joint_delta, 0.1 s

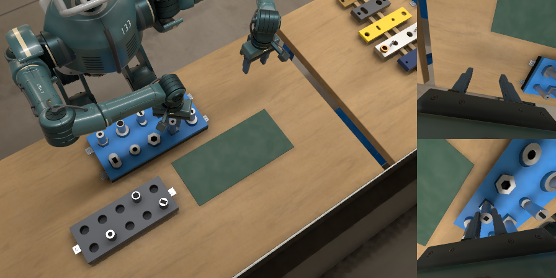R joints 108 4 -98 95 -72 83 -54, 373 67 84, 0 0 -100, -61 -79 0, 24. L joints 114 79 -91 113 -76 109 -143, 360 379 157, 0 0 -100, 1 -100 0, 60. Torso joints 256. Base. Camera 882 -210 1253, -31 27 -91, 53 84 6

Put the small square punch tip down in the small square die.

R499500499501499499500518 B500500500
